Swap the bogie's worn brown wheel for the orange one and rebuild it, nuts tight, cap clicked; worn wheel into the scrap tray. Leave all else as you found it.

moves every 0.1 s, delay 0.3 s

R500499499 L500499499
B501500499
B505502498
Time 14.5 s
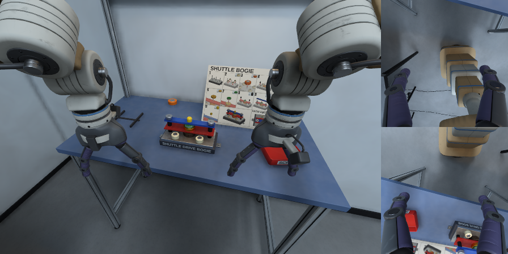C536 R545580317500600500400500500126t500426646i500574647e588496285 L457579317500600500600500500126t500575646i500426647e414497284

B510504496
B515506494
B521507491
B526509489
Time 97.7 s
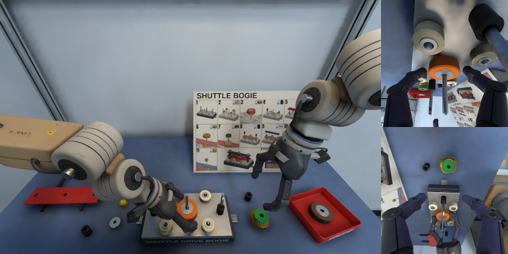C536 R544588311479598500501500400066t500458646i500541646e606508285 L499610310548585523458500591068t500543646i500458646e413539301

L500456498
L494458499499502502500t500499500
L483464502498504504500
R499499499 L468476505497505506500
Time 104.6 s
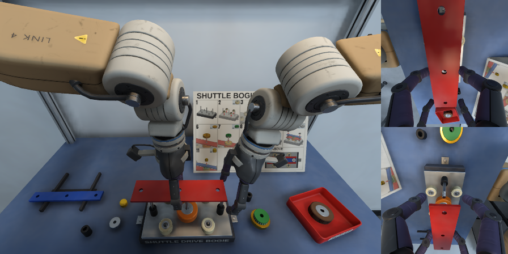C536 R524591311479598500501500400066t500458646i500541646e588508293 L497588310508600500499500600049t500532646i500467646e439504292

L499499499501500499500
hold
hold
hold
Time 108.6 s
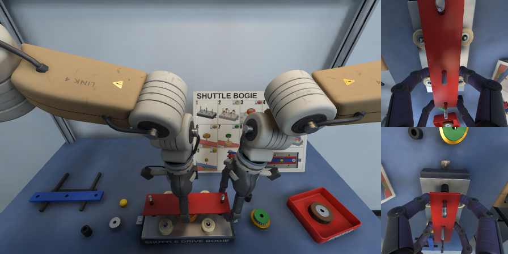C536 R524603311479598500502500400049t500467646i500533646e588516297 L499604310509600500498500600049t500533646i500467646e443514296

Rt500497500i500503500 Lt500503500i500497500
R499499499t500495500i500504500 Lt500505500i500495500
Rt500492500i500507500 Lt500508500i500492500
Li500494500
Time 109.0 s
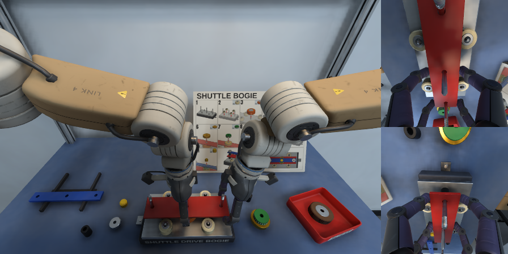C536 R524607311479598500502500400052t500466646i500535647e587518298 L499607310509600501498499600052t500534646i500466647e443516297

Rt500496500i500503500 Lt500503500i500497500
R500498499t500499500 L500498499
R500489499 L500492499
R501479498t500503500i500498500 L499483499500499500500
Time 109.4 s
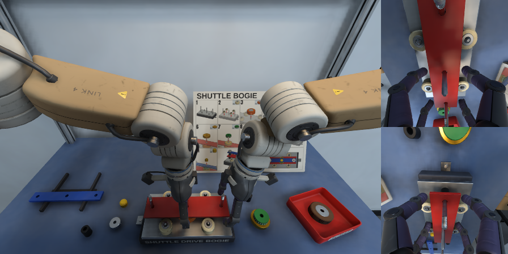C536 R524607311479598500501500400065t500459646i500541647e587518298 L499607310509600501498500600066t500542646i500459647e443516297

R508472497500500499500t500506500i500492500 L499468499
R518474497500500497500t500502500i500498500 L498457498t500495500i500505500
R530483496500500496500e517485487 L490457497500500499500t500488500i500512500
R540496495500500495500 L479466496t500488500i500512500
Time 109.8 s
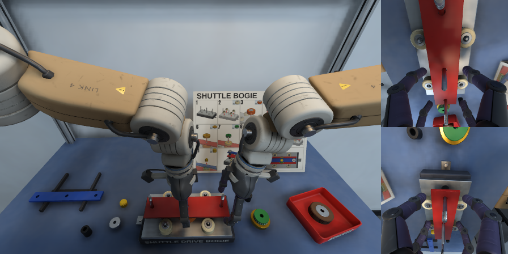C536 R524603311479598500502501400066t500458646i500541647e588515297 L499604310509600501498500600067t500542646i500458647e443514296

R544508495500500495500 L464481495499500498500t500488500i500512500
R542515496500500495500 L455492493t500498499i500504499e452494496
R532523496500500495500 L450499492500501498500t500491498i500514497e449498494
R522527497500500495500 L448500492500501498500t500498500i500504499
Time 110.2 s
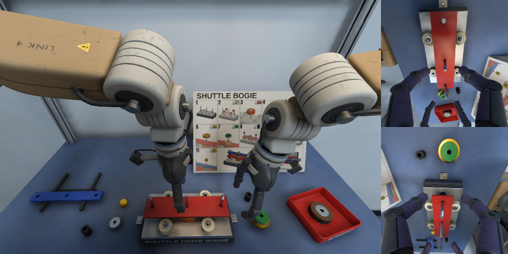C536 R536597310484599500501501400061t500460646i500539647e596510292 L495588310510600501497499600048t500532646i500467647e437505293

R511523498 L448502492t500490498i500514496
R503516498 L448505492499500499500t500500501i500501501
R500507498 L450510492500500498500t500492498i500512497
L452516492t500504502i500493503
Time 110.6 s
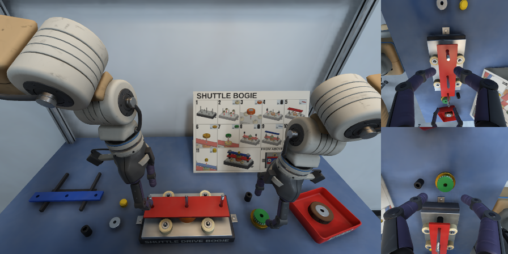C536 R550606309490599500502500400062t500460646i500539647e604515290 L476587307513599501498499600029t500524645i500478645e415504290

R500499499 L454521492499500499500e459517483
L456523493499500499500
L457524493500500498500
L458525493i500499500
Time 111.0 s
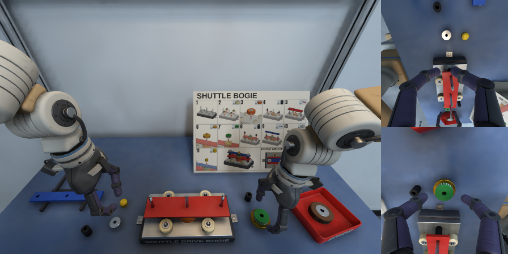C536 R551610308491600500501500400062t500460646i500539647e604517292 L455591305516599501498499600017t500519644i500485644e394509284

L465530494500500499500
L476532496500500499500
L488526498
L496517499
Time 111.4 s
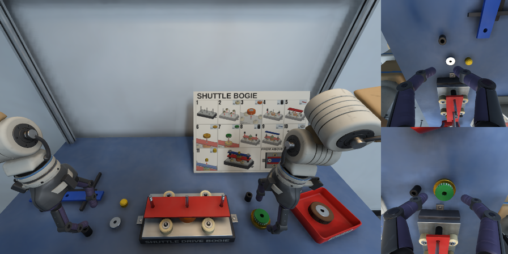C536 R552610309491600500501500400062t500460646i500539647e604518292 L437602302519598500498500600032t500525646i500476647e379518275

L500507499501500500500
hold
hold
R500499499
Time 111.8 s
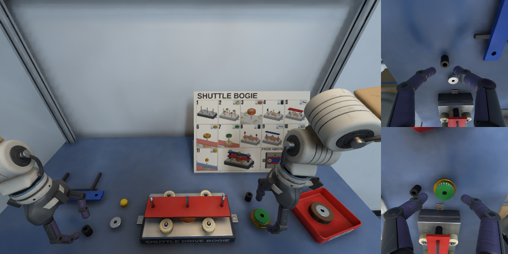C536 R552610309491600500501500400062t500460646i500539647e604517292 L430613301520598500498500600031t500525646i500476647e374526273

hold
hold
L502498499
L503498500
hold
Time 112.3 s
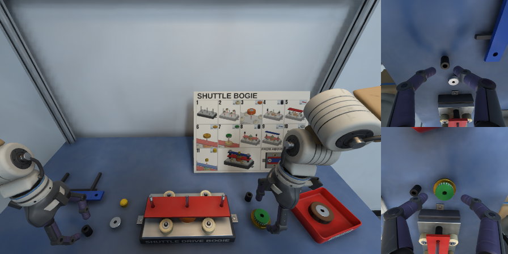C536 R551610309491600500501500400062t500460646i500539647e604518292 L430613301521598501499500600031t500525646i500476647e374527272

hold
hold
R501503499 L500503499
R501508499 L500508499
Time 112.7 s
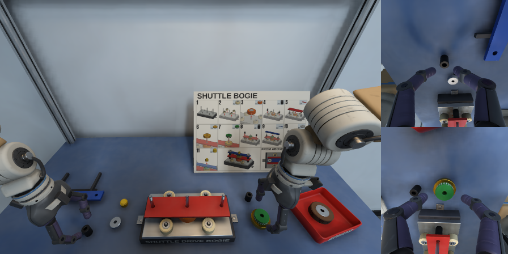C536 R551610309491600500501500400062t500460646i500539647e604518292 L431613302521598501498500600031t500525646i500476647e374527273

R501513499 L500511499
R500516499t500505500i500495500 L500512499t500494500i500505500
R501515499 L501511498
R501513499t500505500i500495500 L501509499t500494500i500505500
R501507499t500505500i500495500 Lt500494500i500505500
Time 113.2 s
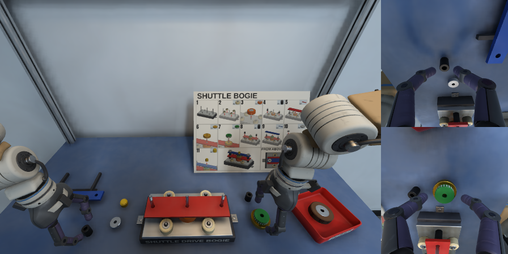C536 R552614309491600500502500400062t500460646i500539647e604520293 L431616302521598501498500600031t500525646i500476647e374528274

Rt500505500i500495500 L500500499t500494500i500505500
Rt500505500i500495500 Lt500494500i500505500
Rt500502499i500496499 Lt500496498i500506498
Rt500508498i500487497 Lt500491496i500514494
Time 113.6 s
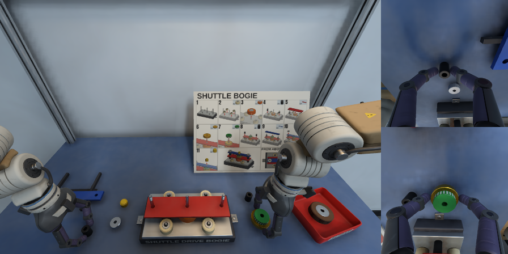C536 R552619309491600500501500400051t500466646i500534647e603524294 L431621302521598500499500600019t500518646i500482647e375531275

Rt500514496i500478494 Lt500486493i500522490
R500498499t500516496i500476493 Lt500485493i500523490
R500494499t500516496 L501494499t500484493e502494501
R499486499 L502487499
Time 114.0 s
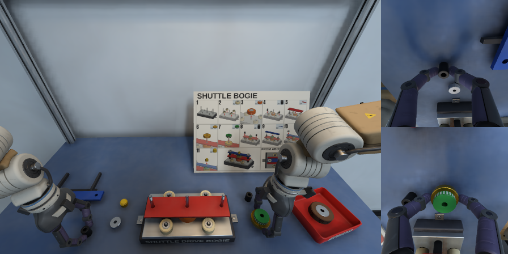C536 R552619309491600500501500400048t500468646i500532647e603524294 L431621302521598501498500600015t500515646i500483647e374531275

R496472499t500516496 L508474500i500522490
R492458498i500477493e495473492 L516462502
R486450499e489468491 L528457504
R480450499e483470493 L537459506
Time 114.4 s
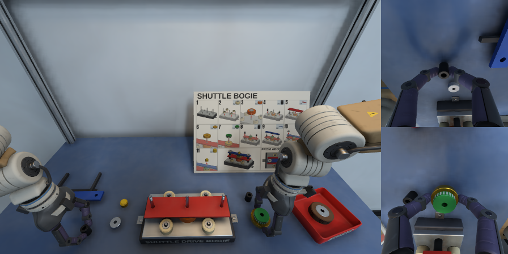C536 R551618309491600500501501400045t500469646i500531646e603522294 L431619302521598501498500600013t500514646i500484646e375529274

R475449500e479470493 L542460507
R471451500e475472494 L542460507
R463460500e467478498 L542459506
R455472500e459485502 L542461507
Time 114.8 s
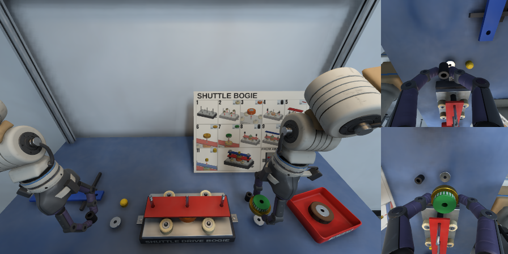C536 R546599309491600501501501400045t500469646i500531646e600510290 L441603304520598501498499600013t500514646i500484646e381519278

R449485500e452492506 L544466508
R446493501e449498506 L545475508
R446498501e447502504 L540495507
R447500500e448505501 L532513505
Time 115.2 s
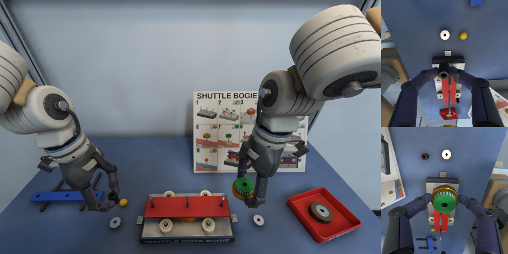C536 R531583309491600500501501400045t500469646i500531646e586501289 L458586307520598501498499600013t500514646i500484646e395507283

R456509500e457510502 L518518502
R469518500e470514505 L506513499
R484518500 L500507498
R496513499 L500502499
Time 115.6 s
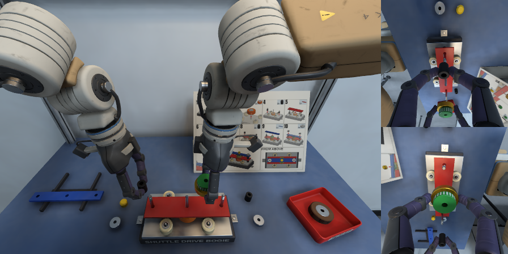C536 R508582310492600500501500400045t500469646i500531646e565500290 L475583310520598500499500600013t500514646i500484646e411504289

R501507499
R502501499
hold
hold
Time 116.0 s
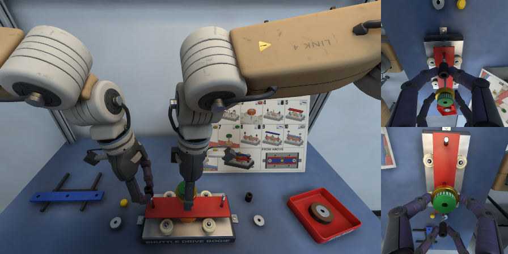C536 R500590310492600500501500400045t500469646i500531646e556505292 L476588310521598500499500600013t500514646i500484646e412507291

hold
hold
R502498499
R503498499
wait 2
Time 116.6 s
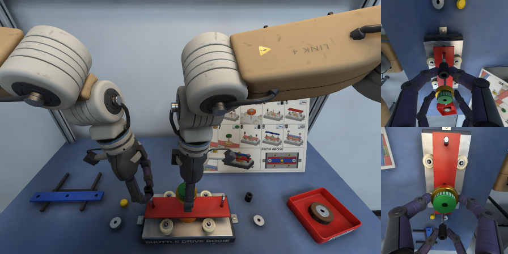C536 R500590310491600500501501400045t500469646i500531646e557506292 L476588310521598501498500600013t500514646i500484646e412507291

hold
R500499499
R500500499 L501500499
R501501499 L501502499
R501502499 L501504498
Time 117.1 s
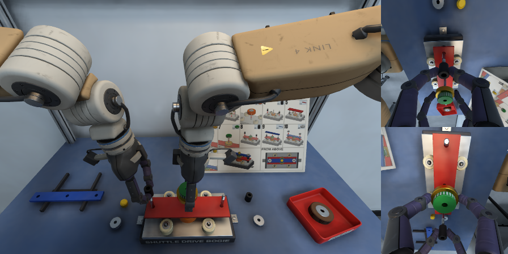C536 R500590310491600500501501400045t500469646i500531646e557506292 L476588310521598501498500600013t500514646i500484646e412507291

R501504499 L501505498
R501507499 L501507499
R501510499 L500511499
R501514499 L500515499
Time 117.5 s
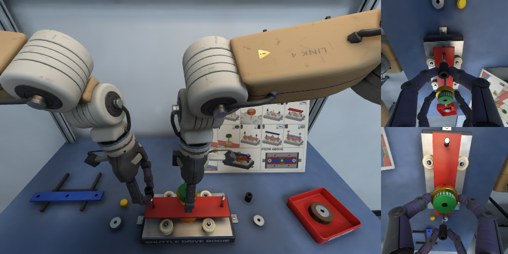C536 R500592310491600500501500400045t500469646i500531646e557506293 L476589310521598501499500600013t500514646i500484646e412507291

R501517499 L500518499
R501518498 L501519498
R501516498 L501517498
R501511498t500512497i500482495 L501511499t500489495i500517493
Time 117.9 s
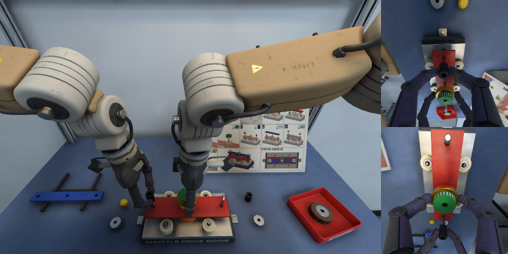C536 R500597311491600500501501400045t500469646i500531646e556509294 L476595310521598500498500600013t500514646i500484646e412510293

R501506499t500504499i500494499 L501506499t500496499i500506498
R501502499t500499500i500501500 L501502499t500501500i500499500
Rt500497500i500503500 Lt500503500i500497500
Rt500495500i500504500 Lt500505500i500495500
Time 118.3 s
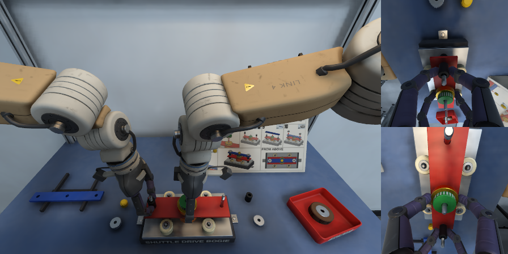C536 R500604310491600500502500400046t500469646i500531646e556514296 L476602310521598500498500600013t500514646i500484646e412515295

Rt500493500i500507500 Lt500509500i500492500
Ri500505500 Li500495500
hold
L500497498t500504500i500496500
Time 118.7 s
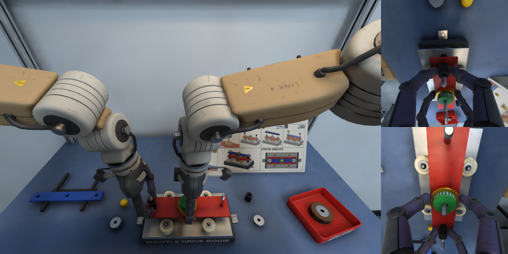C536 R500604311491600500501501400053t500465646i500535646e556514297 L476602310521598501498500600022t500519646i500480646e412515295

R501493498 L500489498500499500500t500504500i500495500
R501486498 L500479499
R501474499 L491473501500500501500t500502500e494482489
R502464499t500505500i500495500 L480474504500500502500
